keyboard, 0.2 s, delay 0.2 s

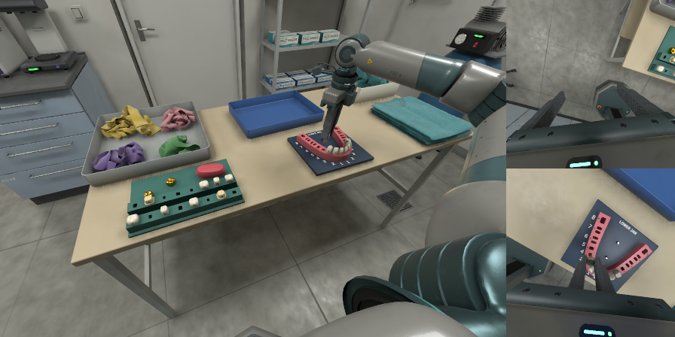R 260 407 597, 0 100 0, 70 1 72, 19. L -553 251 65, 0 100 0, 68 0 73, 128. Base. Head -28 44. Camera 516, 0 69 72, 100 0 0

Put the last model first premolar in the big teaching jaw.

R> d1 f4 x19
